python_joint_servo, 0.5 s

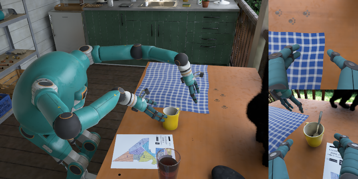R joints 111 74 -76 126 39 -53 162, 603 -78 113, 74 40 -55, 47 -88 -1, 112, tips 0 -65 145, 12 64 146, -12 64 146. L joints 122 40 -75 45 -102 75 -57, 781 143 81, 40 2 -92, -2 -100 -3, 74, tips 0 47 145, 12 -45 146, -12 -44 146. Torso joints 308. Camera 736 -1013 783, -22 83 -50, 97 24 -4
right.servo_j([1.941, 1.290, -1.331, 2.201, 0.676, -0.919, 2.828])
right.gripper.move(0.112)
right.move_thumb(0.000, -0.065, 0.145)
right.move_index(0.012, 0.064, 0.146)
right.move_middle(-0.012, 0.064, 0.146)
left.servo_j([2.137, 0.690, -1.314, 0.792, -1.772, 1.304, -0.993])
left.gripper.move(0.074)
left.move_thumb(0.000, 0.047, 0.145)
left.move_index(0.012, -0.045, 0.146)
left.move_middle(-0.012, -0.044, 0.146)
torso.move(0.308)

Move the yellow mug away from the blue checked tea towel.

right.servo_j([1.887, 1.264, -1.283, 2.194, 0.642, -0.934, 2.827])
right.move_thumb(0.000, -0.066, 0.145)
left.servo_j([2.133, 0.651, -1.314, 0.706, -1.765, 1.298, -1.041])
left.gripper.move(0.075)
left.move_thumb(0.000, 0.046, 0.146)
left.move_middle(-0.012, -0.046, 0.146)
torso.move(0.310)
